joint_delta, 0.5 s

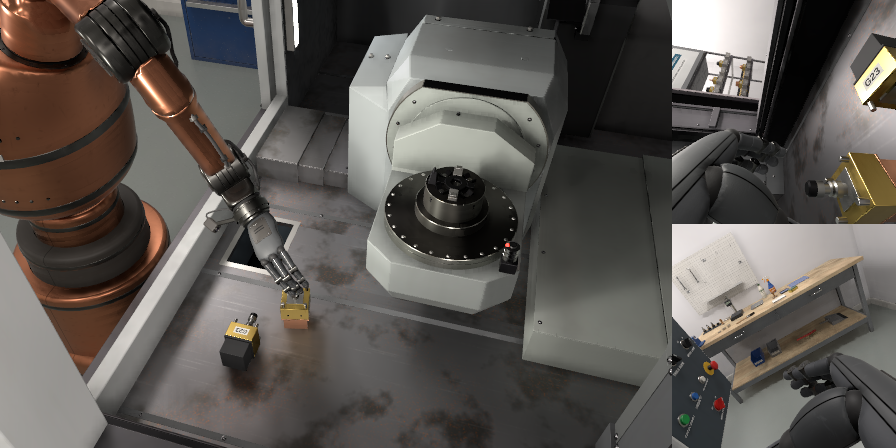R joints -12 29 -2 138 -7 -51 71, 492 -13 481, 45 85 -29, 84 -51 -18, 81, tips 13 -10 103, 18 89 104, 3 90 105, -11 90 102. L joints 49 70 -34 100 -9 -65 -12, 226 649 121, -5 55 -83, -86 -45 -25, 81, tips 13 8 104, 18 -87 105, 4 -87 105, -11 -88 102. Torso joints 255. Camera 862 915 917, -69 -20 -70, -27 96 0

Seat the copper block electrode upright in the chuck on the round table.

L424560444496585509337500t500500500i500500500m500500499r500501500
